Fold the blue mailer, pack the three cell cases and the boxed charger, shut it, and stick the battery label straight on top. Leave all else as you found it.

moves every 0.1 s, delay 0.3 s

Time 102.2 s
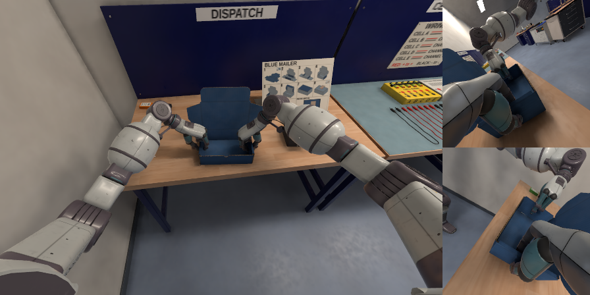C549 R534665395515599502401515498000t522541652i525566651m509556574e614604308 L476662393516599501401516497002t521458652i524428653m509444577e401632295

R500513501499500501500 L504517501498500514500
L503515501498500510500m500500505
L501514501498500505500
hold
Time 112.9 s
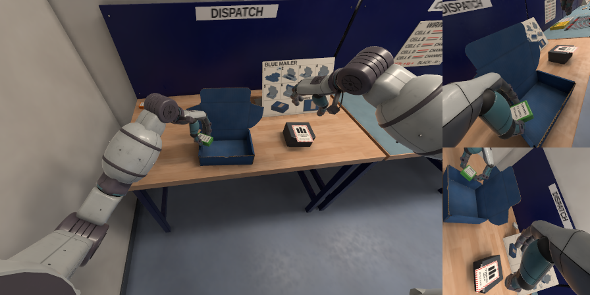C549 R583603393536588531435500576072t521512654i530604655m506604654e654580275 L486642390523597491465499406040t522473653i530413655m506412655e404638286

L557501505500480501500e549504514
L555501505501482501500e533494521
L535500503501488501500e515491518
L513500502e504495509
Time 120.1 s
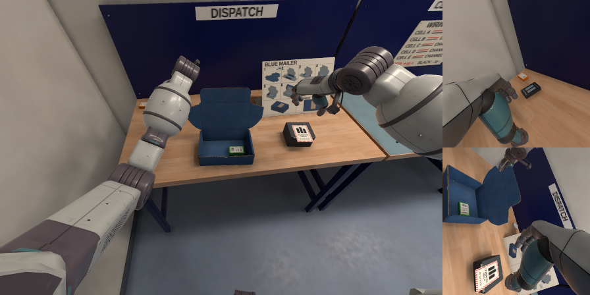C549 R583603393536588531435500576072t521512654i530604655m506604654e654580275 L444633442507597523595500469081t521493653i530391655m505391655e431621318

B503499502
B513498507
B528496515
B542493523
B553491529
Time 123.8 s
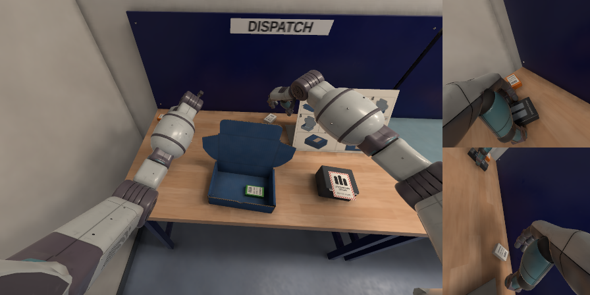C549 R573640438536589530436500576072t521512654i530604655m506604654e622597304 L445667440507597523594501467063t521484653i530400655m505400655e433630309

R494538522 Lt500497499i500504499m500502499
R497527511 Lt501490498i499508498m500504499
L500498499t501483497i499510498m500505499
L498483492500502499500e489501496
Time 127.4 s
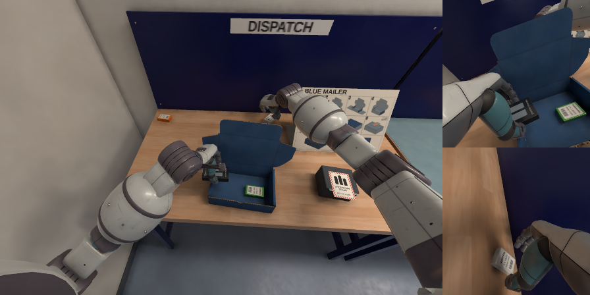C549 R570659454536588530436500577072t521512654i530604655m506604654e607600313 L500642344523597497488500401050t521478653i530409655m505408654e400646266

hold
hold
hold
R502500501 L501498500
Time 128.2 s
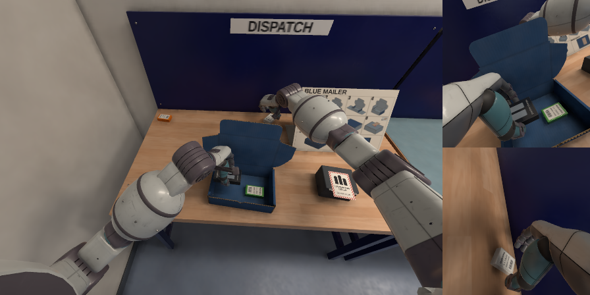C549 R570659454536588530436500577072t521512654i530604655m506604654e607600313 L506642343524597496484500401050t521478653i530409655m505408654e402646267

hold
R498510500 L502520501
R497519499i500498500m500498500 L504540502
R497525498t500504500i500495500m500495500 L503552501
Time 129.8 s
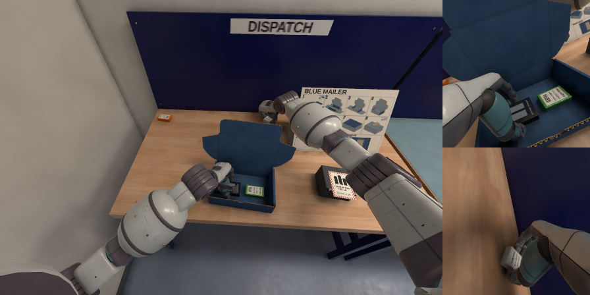C549 R569668454536588530436499577042t522526653i529587655m506589654e604604313 L507667343524597496484500401055t521481653i530406655m505406655e400649254

Rt500516497m501491498
Rm501492498 Lt500499500m501500500
hold
L500498500
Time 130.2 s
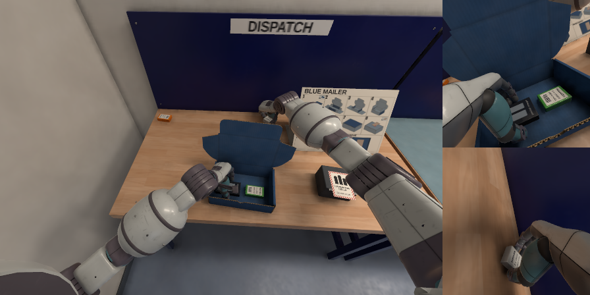C549 R569668454536588531436499577040t522527653i529586655m506588655e604604313 L507666343524597496484500401065t522485653i530400655m506399655e400649254

L500493500
L500479501e500497513
R501499500 L500465501500500501500
R501479499 L499453501500500502500
R500456497 L496449501499499503500t500501500i500499500m500499500
R500441489500499500500t499515497i500491498 L481459504498495504500
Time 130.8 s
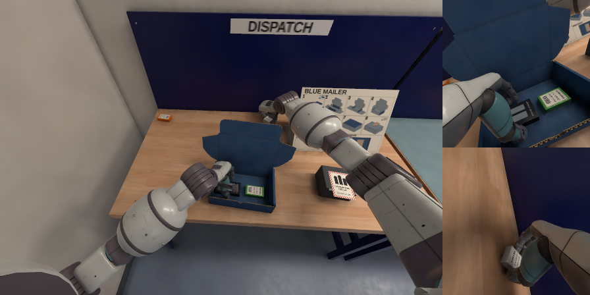C549 R569667454536588530436499577040t522527653i529586655m506588655e604604313 L507661343524597496484500401065t522485653i530400655m506399655e400648258

R500445478500498500500t500516497i500490498e530483490 L464476507495490504500i500498500m500498500
R500451470500497500500 L451491510493485504500t500501500
R499450467500496500500 L445495514492483504500t500501500i500498500m500498500e484491503
R499453465499496500500 L443499515492482504500t500502500e482491502
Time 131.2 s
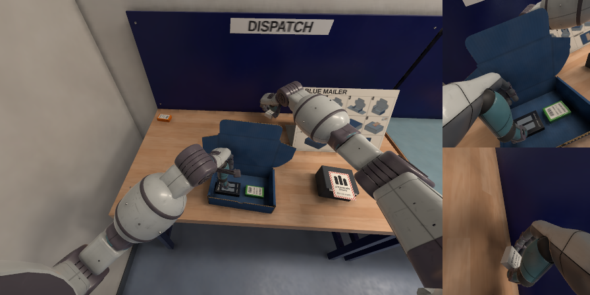C549 R569651450536588531436499576040t522527653i530586655m506588655e613599310 L501643344520598496489498401066t522486653i530399655m506399655e401646266

R501454465498496500500 L444499516492482505500e484491503
R504458463498496501500 L447500519494485505500t500502500i500499500m500499500e485491504
R507460460499495501500 L450499525496489505500e484488507
R510469455498493501500 L456502532498494505500e483486510
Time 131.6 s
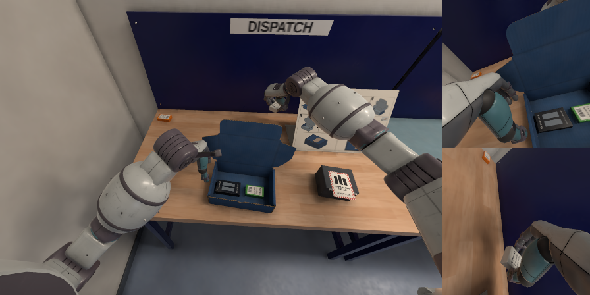C549 R569631437535588534432499573040t522527653i530586655m506588655e626593303 L479641349518598490512488402069t521487653i530397655m506397655e394643266

R512472454498492501500 L462500540501499505500
R516479451497491501500 L468500545504504505500
R519487448497490501500 L470502548505507505500
R521490446497490502500 L472502549506508505500
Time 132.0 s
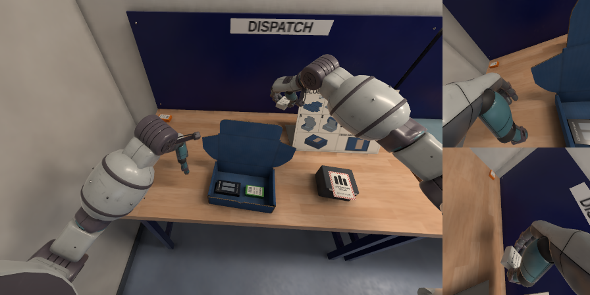C549 R571618423532588535427499568040t522527653i530586655m506588655e636589295 L462641358514598487526484405071t521488653i530396655m506396655e389639269

R522491445497489502500 L472501549507508505500
R522493444497489502500 L472502549507508504500
R520495443497489501500 L472504550506508504500
R515500444497490501500 L475505552505508503500
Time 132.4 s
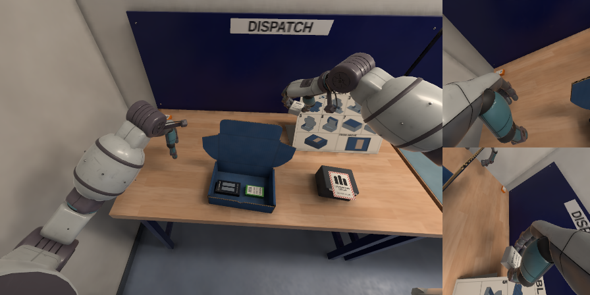C549 R579610399525589537417500556040t522527653i530586655m506588655e654580274 L447642380506600492518491402072t521488653i530396655m506396655e382631277

R511505445497490501500 L477506553504508502500
R507510447497490502500 L479508554503508501500
R503514447497491502500 L480509555502507500500
R498520447497492501500 L482510555501507500500
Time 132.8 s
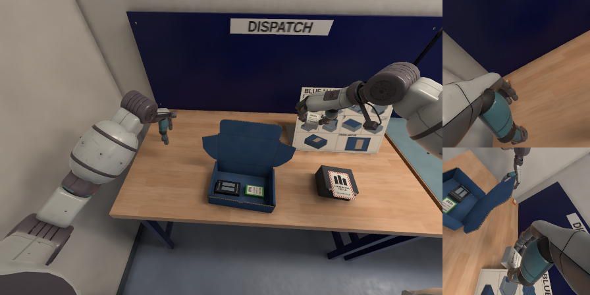C549 R585609379519590538410500544040t522526653i530586655m506588655e663572258 L437643399501600497508497400072t521488653i530396655m506396655e381627283

R495523447498492501500 L482510555501507500500
R492525448498492501500 L481510555502508500500
R489524451498492501500 L481510555502508500500
R481523460499493501500 L481510555502507500500
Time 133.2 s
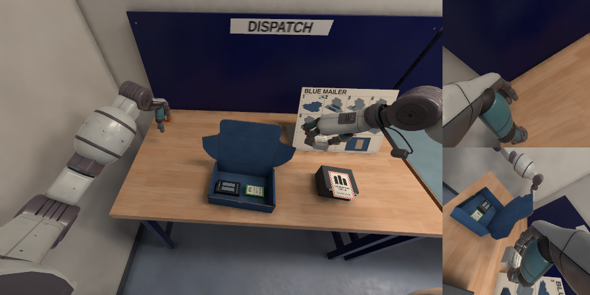C549 R586616355513592538405500531040t522527653i530586655m506588655e671556236 L428647424500600498496498400072t521488653i530396655m506396655e385619298

R472523472499495501500 L483512553502507500500
R461522486500496500500 L487523542502505500500
R452520497501497500500e493544527 L492531529501503501500
R446518503e489553534 L497525514501502501500
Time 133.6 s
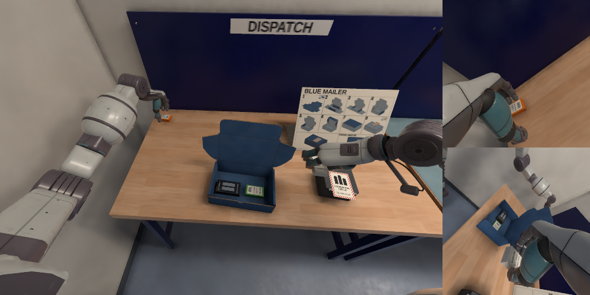C549 R580626337509592538402500522040t522526653i530586655m506588655e672550230 L420650447500600498485499401072t521488653i530396655m506396655e394609314

R444515505502499500500
R443515505503499500500
R443518503503499500500 L500502498
R443518504502499500500
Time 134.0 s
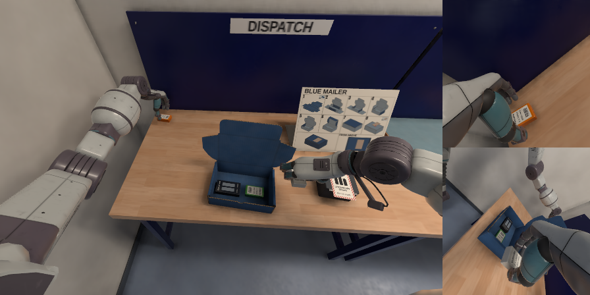C549 R563634334507592539402500519040t522526653i530586655m506588655e669564238 L416660456500600498480498402072t521488653i530396655m506396655e400606319

R447515506502499499500
R466509504
R487504501501499500500
hold
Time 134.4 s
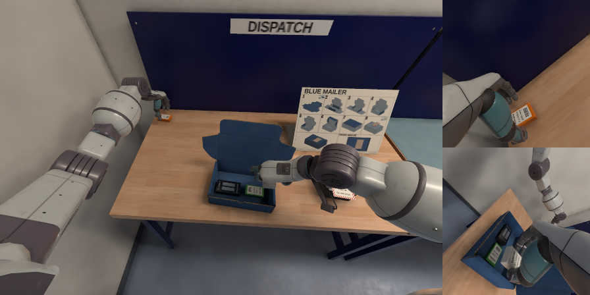C549 R537641338507590542401500517040t522527653i530586655m506588655e654595257 L416660457499600500480500402072t521488653i530396655m506396655e400607319

R502500498
hold
hold
L499502501
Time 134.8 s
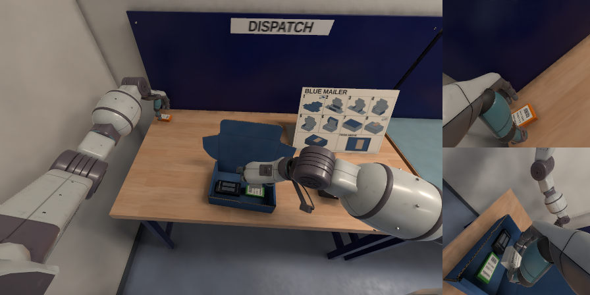C549 R531643338507590544401500516040t522527653i530586655m506588655e652598259 L416659457499600500480500402072t521488653i530396655m506396655e400607319

hold
R500500500 L500500500
hold
hold
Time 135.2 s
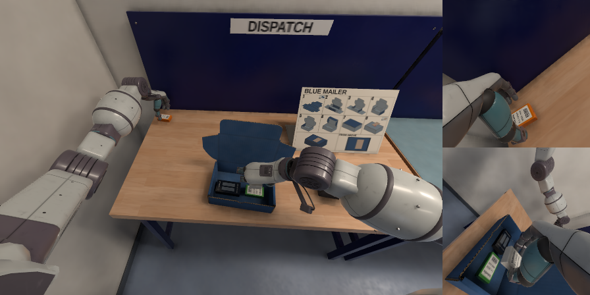C549 R531643338507590544401500516040t522527653i530586655m506588655e652598258 L416660457499600500480499402072t521488653i530396655m506396655e400607319

hold
R501516499 L499509500
R502532499501500500500 L498517499t500499500i500501500m500502500
R503540498 L499521499t500495500i500505500m500505500
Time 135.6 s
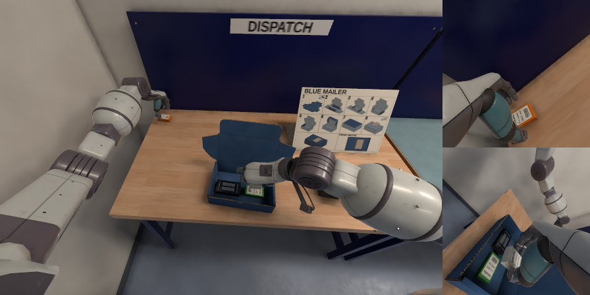C549 R531643338507590544401500516040t522527653i530586655m506588655e652598259 L416660457499600500480500402072t521488653i530396655m506396655e400607319

R502535499502500500500 L499515501t500492500i500508500m500509500
R501526499 L499508501t500489500i500511500m500510500
R500519499t500512498i500492498m500494499 Lt500489500i500511500m500511500
R500509499t500504499i500497499m500498499 Lt500490500i500511500m500511500
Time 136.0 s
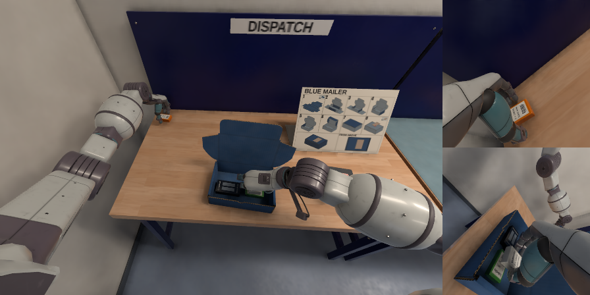C549 R532655338507589544401500516040t522527653i530586655m506588655e651601255 L416666457500600499480499402066t521486654i530399655m506399655e401608319

R500504499t500499500i500501500m500501500 Lt500491500i500505500m500505500
Lt500501500i500501500m500501500
Ri500502500m500501500 Lt500496499i500504499m500501499
Rt501500500m500501500 Lt501490497i500509498m500504498
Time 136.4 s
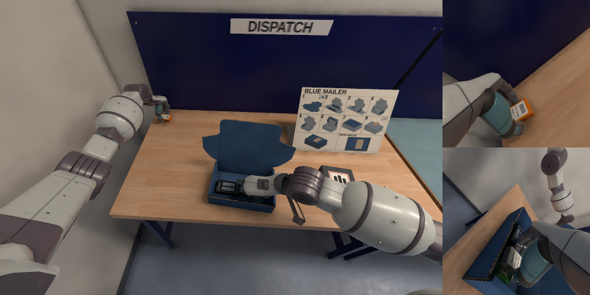C549 R532661338507589546401499516042t521525653i530586655m506588654e650604253 L416668457500600500480500402042t522474654i530412655m506412655e402608319

Rt501498500i501505500m500504500 Lt501484496i500511497m500505498
Rt500494500i501511501m500508500 Lt501485497
Rt500492500i501514501 Lt501484497i500511498m500506499
Rt500496500i501514501
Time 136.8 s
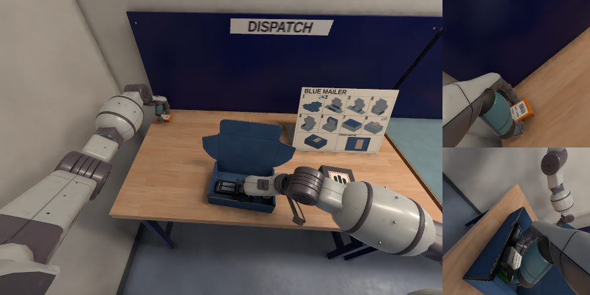C549 R532662338507589546401499516045t522523653i529587654m506590655e650604253 L416668457499600500480500402040t522474653i530413654m506413654e402608319

Rt500499500i500503500m500501500
Rt500502500i500497500
hold
R500499500
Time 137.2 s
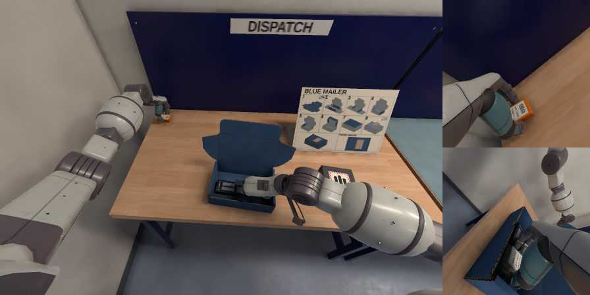C549 R532662338507589545401500516061t522518653i530601655m506597655e650604253 L416668457499600500480500402040t521474653i530413655m506413654e402608319

R500496500t500499500i500501500m500502500
R500488500t500498500
R499482502m500501500 L501497499
R494484512500497500500m500501500 L504483493
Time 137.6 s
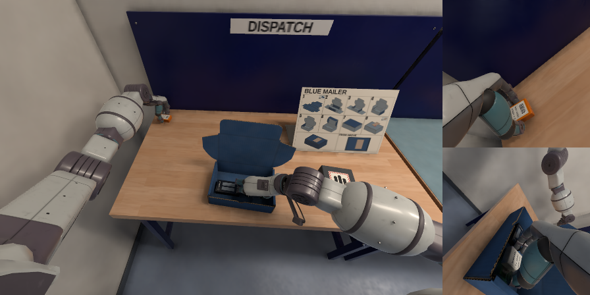C549 R532662338507589545401500516058t522519653i530597655m506597655e650604253 L416668457499600500480500402040t521474653i530413655m506413654e402608319

R489491523500494500500 L508469486
R484497532500492500500 L514467474e475510478
R482502535499491500500 L521474462e474515472
R485505533500492500500 L525481455e476518468
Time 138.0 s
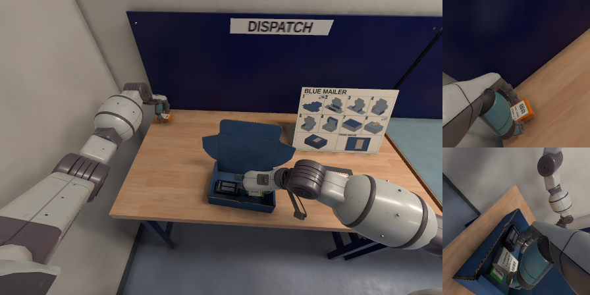C549 R530655342505589546401500512061t522517653i530598655m506599655e649603258 L417661454499600500480500402040t521474653i530413655m506413654e399609316

R490506529500493500500 L526480454e480516470
R497505526500496500500 L527482453499499499500e483514472
R502502527 L528484452
R505500528t499499500 L528483453
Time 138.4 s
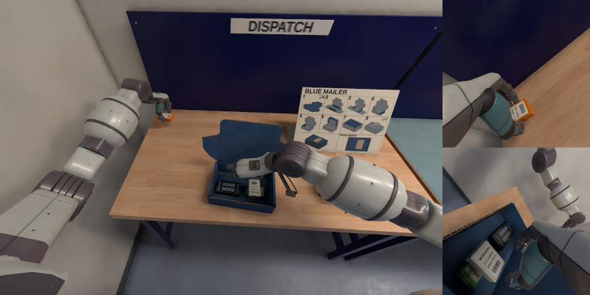C549 R524657355500589546400500501061t522517653i530598655m506599655e643605271 L427652437499600501480501402040t521474653i530414655m506413654e389616304

R505500529 L528483454
R506501529 L527483454
R505497526500500500500t499501500i500499500m500498500 L527484453
R505480508496502500500t499505499i500496499 L528484453
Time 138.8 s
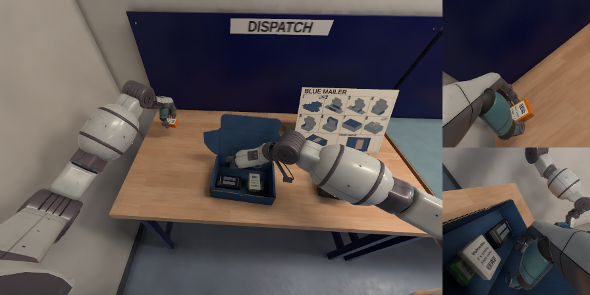C549 R525658367500589545400500499061t522517653i530598655m506599655e640604277 L438645418499600501482501402040t521474653i530414655m506413654e383621294

R506462489492505500500t500510499i499493499m500497499 L528484453
R513456479490508501500t501516498i499489498m500495499 L528482452
R521464476489509503500m500495499 L528483452
R534476475489511506500t499497501i500502501m500498501 L528484453499499500500
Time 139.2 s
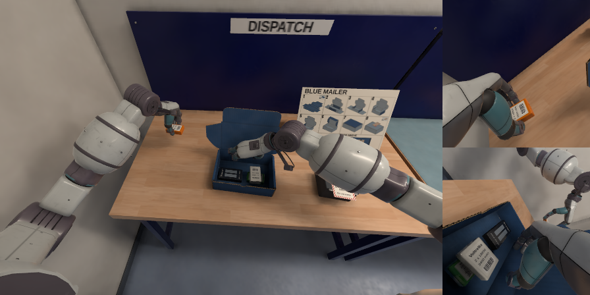C549 R527650371501591541400500502054t521521653i530595654m506597654e640601280 L449638399500600501481501402040t521474653i530414655m506413654e381624286

R544484475490512508500t499496501i500502501m500501501 L529485455
R550488475491513509500t499493501i501503501m500498501 L532488458
R550488475491513509500t500500501i500499500m500498500 L536491463
R549489475490513508500i500498500m500495500 L539498470
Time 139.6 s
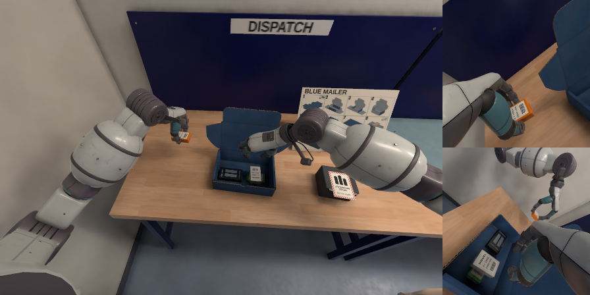C549 R539639361499596527402494518045t522527653i529591654m506594654e651592270 L460631380500600501483501402040t521474653i530414655m506413654e381627281

R550489476490513508500t500504500m500500499e528456454 L542505476
R550489477491513508500t500502500i500499500m500499500e525451454 L546511482
R547489478491512508500i500498500m500497500 L550515487499500500500
R530493485494508505500t500506499i500497500m500497500 L552518490e537514510
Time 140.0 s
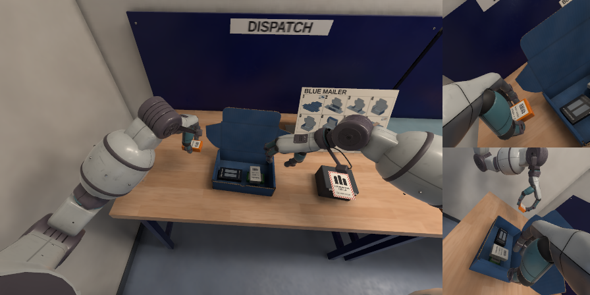C549 R559634350491598516408486537042t521527654i530589654m506590654e664577251 L475630367500600501483501402040t521474653i530414655m506413654e389632283

R512498494t500501500i500499500m500499500 L553519491e538513509
Rm499500500 L552519492e540513507
Ri501500500m500499500 L549518493500500500500e538512505
L532512495
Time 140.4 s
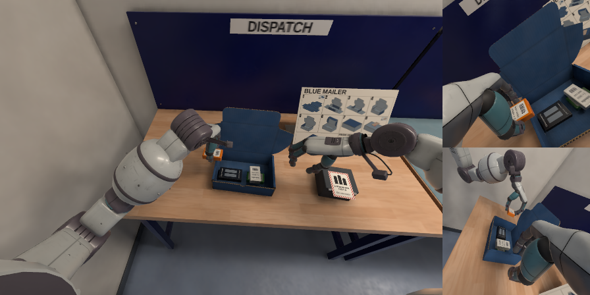C549 R572631344485598509415483549036t522531653i530587654m506588654e669563239 L496637363500600500483500402040t521474653i530414655m506413654e404638287

Rt500499500i500499500
hold
hold
L499500500t502484497i499511497
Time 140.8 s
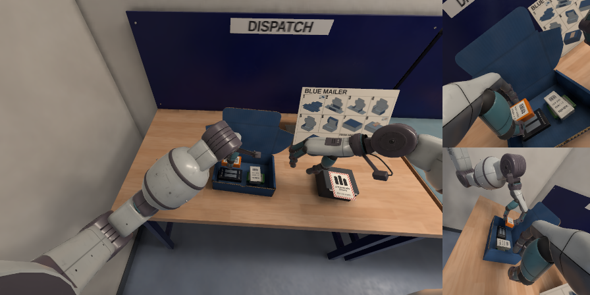C549 R572631343485599509414483549037t521530653i530587654m506587654e669563239 L510642360499600500483500401040t521474653i530414655m506413654e414641288

hold
L501499500
L501499499
hold
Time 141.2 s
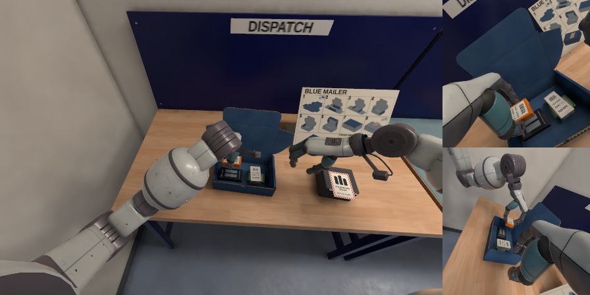C549 R572631343485599509414483549037t521529653i530586654m506587654e669563239 L510642360500600500483500401040t522474653i530414655m506413654e415641288

L500499500
hold
hold
L501517500500499500500
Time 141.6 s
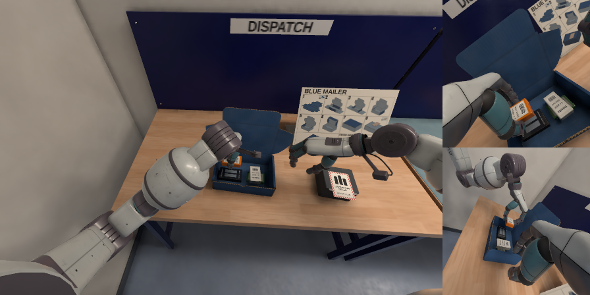C549 R572631343485599509414483549037t521529653i530586654m506587654e669563239 L510642360500600500483500401040t522474653i530414654m506413654e415641288

L501534499
L500542498500498500500
L500536500
L500527500
L500519499t501488498i500508499m500504499e495501493
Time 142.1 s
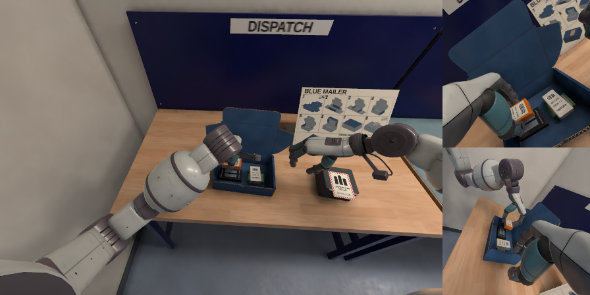C549 R572631343485599509414483549037t521529653i530586654m506587654e669563239 L510651360499600499484499401040t522474653i530414654m506413654e414644282

L500509499t500496500i500503500m500501500
L500503500t500501500i500499500m500499500
hold
L500500500m500499500
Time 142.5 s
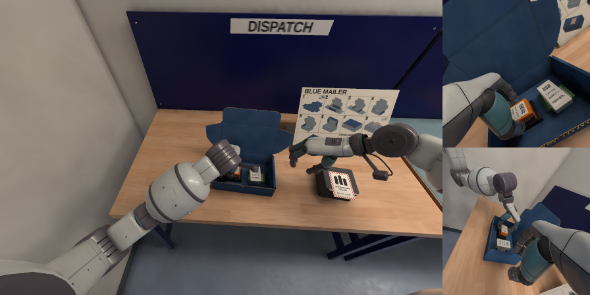C549 R572631344485599509414483549037t521529653i530586654m506587654e669563239 L510661360499600500485500401040t522474653i530413655m506413654e412645279

Lt500501500i500499500m500499500
Lt500503500i500497500m500497500
Lt500507500i500491500m500492500
Lt500505500i500493500
Lt500502500
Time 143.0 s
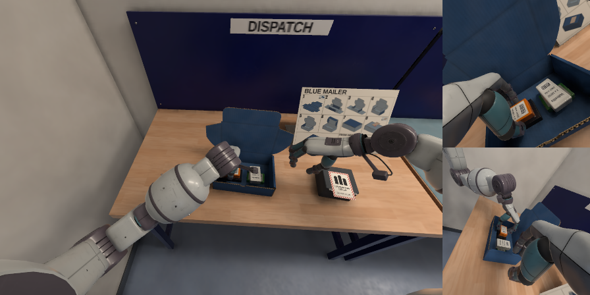C549 R572631344485599509414483549037t521529653i530586654m506587654e669563239 L510661360500600500485500401045t522477653i530411655m506411655e412645279

hold
Lt500499500
R500497501500501501500t500501500m500499500
R497481506500507501500 L500498500
R494464512500514500500i500499500 L500492500
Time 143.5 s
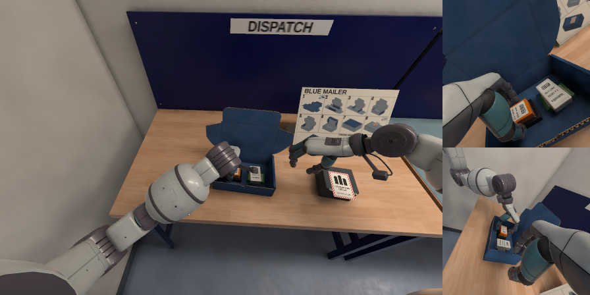C549 R572631344485599509414483549037t521529653i530586654m506587654e669563239 L510661360500600500485500401057t522481653i530404655m506404655e412645279

R492454515501518500500m500499500 L498474500
R491453515501519500500t500501500 L494458501500499499500t500498500i500502500m500502500
R491455515501519500500t500503499i500499500 L481455503500497497500t500497500m500501500
R491457516501519500500t500501500m500499500 L467463505501496496500t500492499i500505499m500503499e479491503
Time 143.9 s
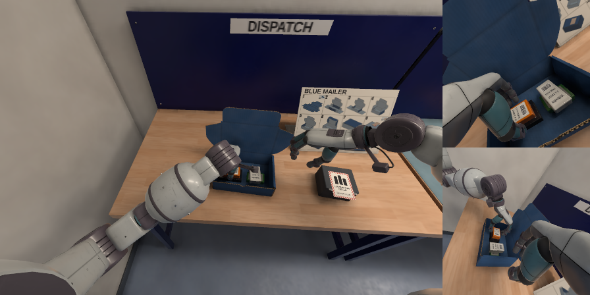C549 R570619348486598511424482562036t521530653i530586654m506586654e669561239 L510657360500600500485500401056t521480653i530404655m506404655e413645280

R489460519501519501500t500503500i500499500 L455472509501494494500t500498500i500502500m500503500e468491494
R487462523501518500500t500505499i500497499 L450478513502493492500t500498500i500502500m500502500
R484469527501517500500t500501500i500499500 L447484515502492491500t500495500i500504500m500503500
R483476532501517500500t500498500m500499500 L446489516502492491500t500498500i500502500m500502500
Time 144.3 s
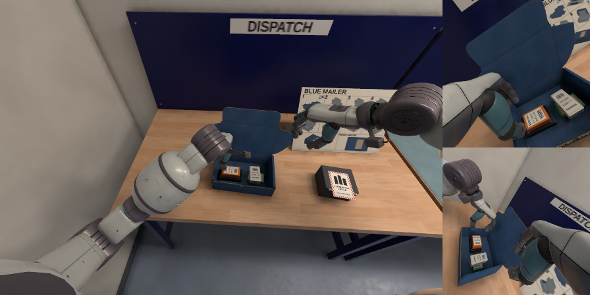C549 R567603354489598515440482578033t521532653i530585654m506585654e669561243 L501642361504600502489502401049t522476653i530408654m506406654e409642283

R482483537501517500500 L445489517502491491500m500501500
R479488540500516499500t500499500e470525560 L446489519503491491500t500496500i500503500m500502500
R476494544500515499500 L453490522503492492500t499500500i500501500m500501500
R474497547501515499500 L463493527502492493500t500497500i500503500m500504500e485493493
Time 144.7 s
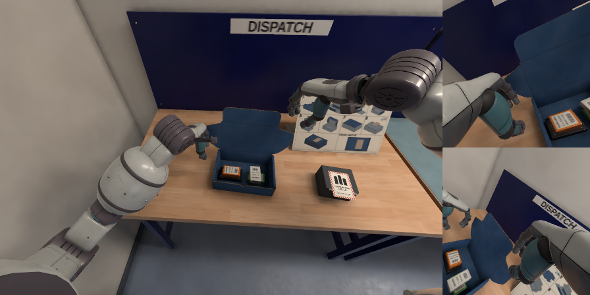C549 R560590368492598519465480591031t521532653i530584654m506584654e661573264 L477635369518598506503505400043t522473653i530410654m506409654e391639273

R473500549501515499500 L480494536502493493500t500498500m500501500
R474500549501515499500m500499500 L494495543502494494500t500500501i500501500
R474501549501515499500t500503500i500498500 L507497549502495495500t500499500i500502500m500502500
R474501549501515499500t500500501i500499500 L514497552502496496500t500497500i500502500
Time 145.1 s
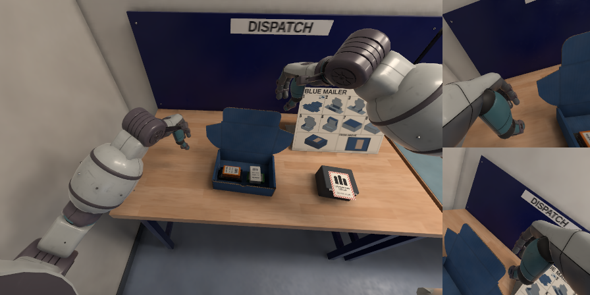C549 R551587387497598520485480597031t521532653i530584654m506584654e646581289 L462631380528595511514508401038t521471653i530413654m506412654e385636270

R473501548501515499500t500503500i500498500e452501546 L517497554502496496500t500498500i500501500m500501500
R474502545501514499500t500499500i500501500e455498540 L517497554502496496500i500501500m500503500
R483501529501509499500 L517498554502496496500t500496499i500502500m500501500
R493502511i500501500 L516497551502496496500t500499500i500501500
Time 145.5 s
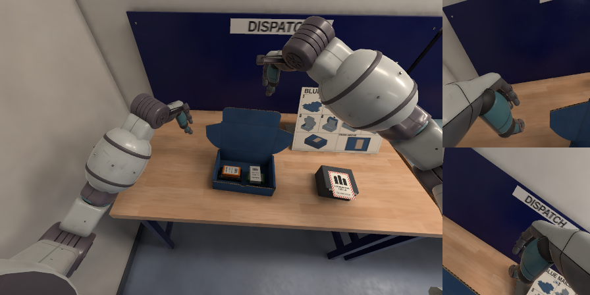C549 R540587406501598520507480598029t521533653i530583654m506583654e626584308 L466630401534593515521508403034t522469653i530415654m506413654e396636283

L512498532502497498500m500501500
L507498511t500502500
R500500498
hold
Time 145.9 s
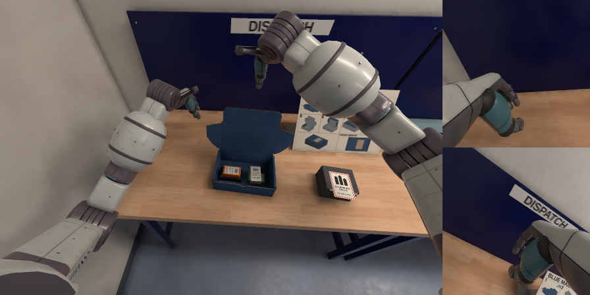C549 R536587414503598521514479597030t521533653i530583654m506583654e618584315 L472629420538591517526507404032t522467653i530416654m506415654e407633295

hold
hold
hold
L501500501
